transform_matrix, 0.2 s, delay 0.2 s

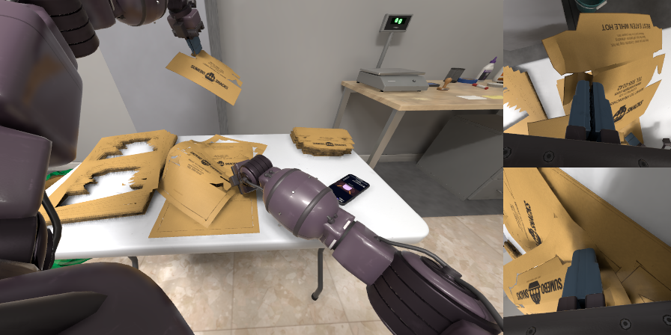R 630 396 17, 20 67 -72, -22 -68 -70, 0. L 754 721 393, 44 18 -88, 37 -93 0, 2. Camera 331 58 416, 59 54 -60, 68 -74 0
right matrix: 0.955 -0.220 0.198 0.630 -0.295 -0.684 0.667 0.396 -0.011 -0.695 -0.719 0.017; gripper: 0.000
left matrix: 0.820 0.369 0.437 0.754 0.325 -0.929 0.175 0.721 0.471 -0.002 -0.882 0.393; gripper: 0.002

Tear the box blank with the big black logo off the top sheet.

right matrix: 0.955 -0.225 0.192 0.631 -0.296 -0.690 0.661 0.396 -0.016 -0.688 -0.725 0.011
left matrix: 0.718 0.369 0.591 0.779 0.283 -0.929 0.237 0.724 0.636 -0.004 -0.771 0.429; gripper: 0.000
